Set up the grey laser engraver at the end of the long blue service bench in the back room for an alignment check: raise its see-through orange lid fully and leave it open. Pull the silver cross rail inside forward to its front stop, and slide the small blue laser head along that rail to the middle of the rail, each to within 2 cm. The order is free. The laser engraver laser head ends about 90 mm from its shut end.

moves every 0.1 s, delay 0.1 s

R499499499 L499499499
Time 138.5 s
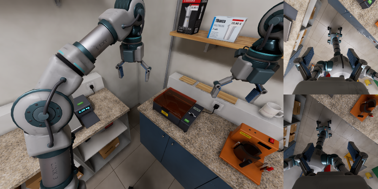C542 R576562315500600500597500477096e594547247 L493560342500600500597500478096e448545288

B503501496
B510502485
B519504471
B528505458
B536507446
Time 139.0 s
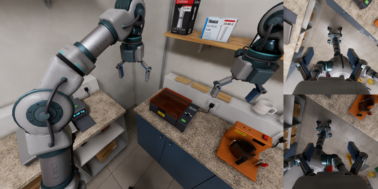C541 R576562315500600500597500477096e595547249 L493560343500600500597500478096e448545291

B542507437
B546508431
B548508428
B548508427
R501498496 L501498496 B547507430
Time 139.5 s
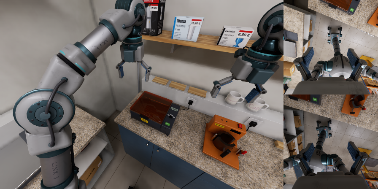C542 R576562315500600500597500477096e596547247 L493560342500600500597500478096e449545288

B542507437
B536506445
B529505456
B520504470
B510502485
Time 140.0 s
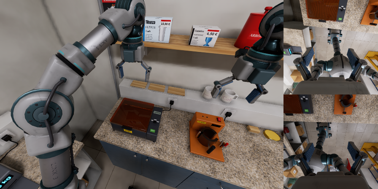C542 R576562314500600500597500478096e595547245 L493560341500600500597500478096e448545287

hold
hold
hold
hold
hold
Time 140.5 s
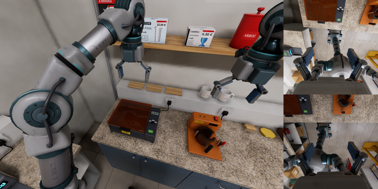C541 R576562314500600500597500478096e595547247 L493560342500600500597500478096e448545289

hold
hold
hold
L496510498501500500500
L494523499502500499492e473503504
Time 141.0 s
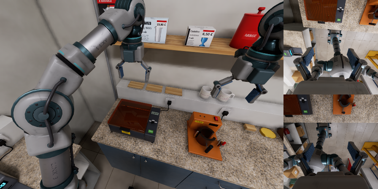C541 R576562315500600500597500478096e594547247 L492564342500600501597500478096e445545288

L490535499504501499500e458508509
L486543499505501498487e451514514
L484548498505500498500e451520516
L484549497505500498495e456523515
L486549497505501498500e462525515
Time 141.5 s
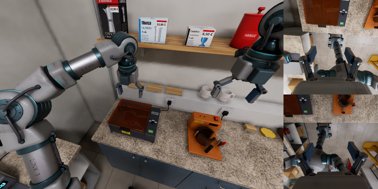C542 R576562315500600500597500478096e595547247 L486589342502599510597500477078e421553294

L488549497505501498495e466525514
L487549497505501499500e470522509
L486549497505501499494e473520505
L486549499504501498500e476521505
L486549500504501498495e476528510
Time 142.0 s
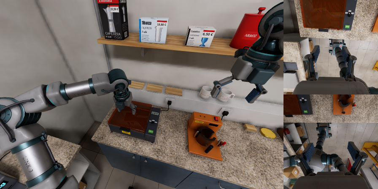C541 R576562315500600500597500478096e595547247 L480615341505598519597500475066e404565298

R500499499 L486549501505500499500e477530510
L486549500505500499495e480526506
L486549499505501498500e482523504
L487550498505501498495e483524505
L487550497506501499500e483533508
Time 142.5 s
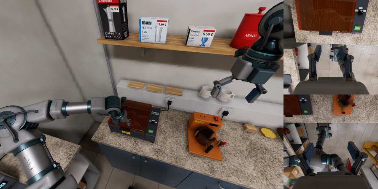C542 R576563315500600500597500478096e595547247 L472643342508596528597499474051e393580301

L486550497506500499495e483540508
L487548498505500499500e483542507
L489544498504501499500e486538505
L491534498504501499500
L494522498503500499500
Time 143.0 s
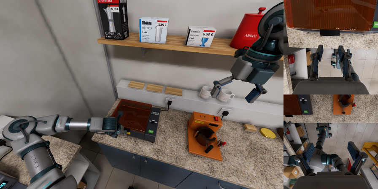C542 R576562315500600500597500478096e595547247 L466668341510593536596500473046e385599303

L498510497e497511501
L500502498501500500503
hold
hold
L501498499500500500495
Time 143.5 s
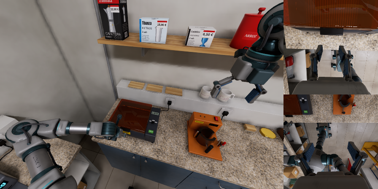C542 R576562315500600500597500478096e595547247 L465671341511592538596500473049e384602303

hold
hold
hold
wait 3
L501497498
hold
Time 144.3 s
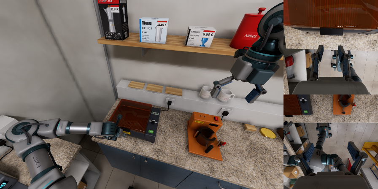C542 R576562315500600500597500478096e595547247 L465671341511592538596500473044e384602303

hold
hold
L502509501502500500500
L503521503505500499500e502515507
L503529503507500498500e501524507
L503530504508500498500
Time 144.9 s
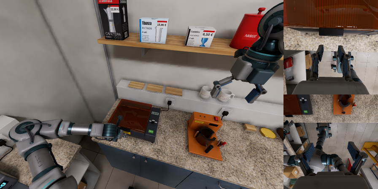C542 R576562315500600500597500477096e595547247 L466679342512589543596500473044e384607306

L503526508509500498500
L504519511510500497500
L505510514511500496500e501517503
Re499500503 L505501515511500497500e499517501
L504491512508500498500e497509499
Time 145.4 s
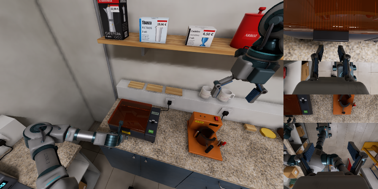C542 R576562315500600500597500478096e595547247 L468688348516581557596500473044e385616308

L503483508505500498500e498499498
L501476503503500499500
L500469500502500500500
L501459502502500500500
L503450505502500499500
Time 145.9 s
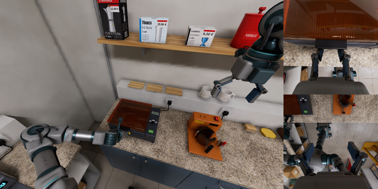C542 R576562315500600500597500478096e595547247 L468677352517576562596500473044e383613305

L504445509503500499500
L505445514503500500500e503477498
L508446519503500500500e507476502
L510448523503500499500e510478505
L512451526503500499500e513479507
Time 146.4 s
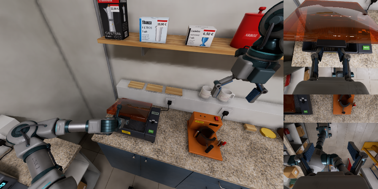C542 R576562315500600500597500478096e595546247 L471649359518573565596500473044e385601304

L513453529503500500500
L512455533503500500500
L512458536503500499500
L512463539503500499500
L512467543504500499500
